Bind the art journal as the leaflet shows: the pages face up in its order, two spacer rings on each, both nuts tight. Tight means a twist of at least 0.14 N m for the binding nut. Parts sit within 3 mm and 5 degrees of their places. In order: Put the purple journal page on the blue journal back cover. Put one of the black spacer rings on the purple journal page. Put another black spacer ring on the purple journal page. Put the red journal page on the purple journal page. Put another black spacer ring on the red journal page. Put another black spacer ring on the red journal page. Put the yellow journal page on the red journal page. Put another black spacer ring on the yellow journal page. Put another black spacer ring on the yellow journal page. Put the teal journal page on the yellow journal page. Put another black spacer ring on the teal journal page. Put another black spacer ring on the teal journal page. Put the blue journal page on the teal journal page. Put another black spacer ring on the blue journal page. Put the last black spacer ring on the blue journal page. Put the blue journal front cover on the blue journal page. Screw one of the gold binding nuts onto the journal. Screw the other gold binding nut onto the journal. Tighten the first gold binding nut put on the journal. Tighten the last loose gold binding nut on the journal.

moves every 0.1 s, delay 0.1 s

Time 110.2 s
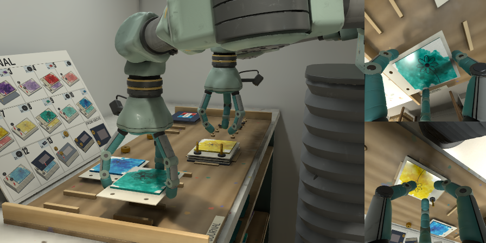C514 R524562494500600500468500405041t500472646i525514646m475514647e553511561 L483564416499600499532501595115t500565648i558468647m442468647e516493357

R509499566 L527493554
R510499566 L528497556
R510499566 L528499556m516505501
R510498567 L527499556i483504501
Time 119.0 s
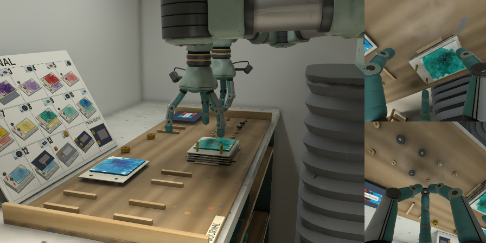C514 R526561543500600500468500405015t500485646i512508646m486508646e578507586 L503561484501600500531500595130t500573647i563464647m437464647e501496412

R484499436 L450499469
R483499436 L449499469
R483499437 L448498468
R483499437i495498497 L449499469
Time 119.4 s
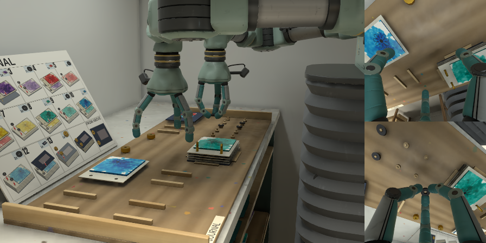C514 R520561520500600500468500405015t500485646i513508646m486508646e562509572 L485561473500600499531501595130t500573647i563464647m437464647e501494405

R484499437t500503499m506497497 L449500469
R484499437 L454506472499501501500
R483499438 L460513476
R484501442 L475518485
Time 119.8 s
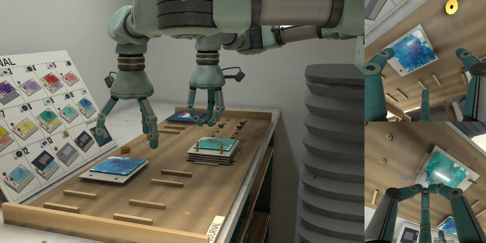C514 R513562498500600500468501405015t500485646i512508645m486508646e549510554 L466562462500600498532502595130t500573647i563464647m437464647e501494403

R486504447i495497498 L488519492
R491509462 L498513497
R496511477 L501505500
R499508491i494498497m506497497 L502500501
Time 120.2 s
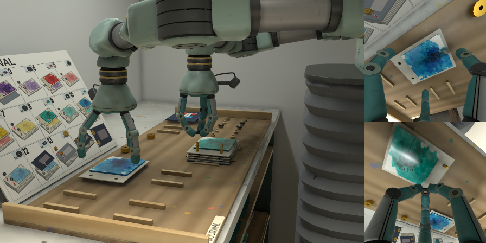C514 R508564480501600501468501405015t500485646i513507645m486508646e543511540 L461569459500600498532502595130t500573647i563464647m437464647e501497403

Rt500504498
R501500500
hold
hold
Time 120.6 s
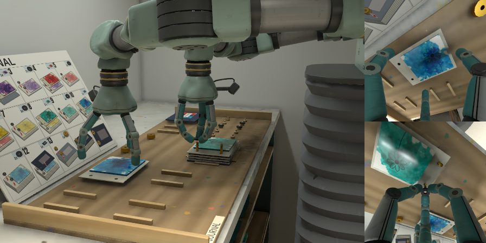C514 R507566479500600500468500405014t500485646i512508645m486508646e543512539 L461569459499600498532502595130t500573647i563464647m437464647e501497403

hold
hold
R502499502 L502498501
L503498502
hold
